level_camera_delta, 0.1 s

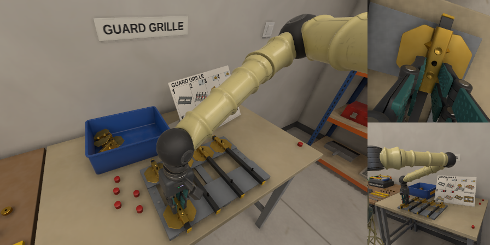R -16 500 278, 0 100 0, -87 0 -50, 20. Base. Camera 555, 1 58 81, 100 -1 0

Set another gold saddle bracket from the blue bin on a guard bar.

R501504500500500500481 B500500500
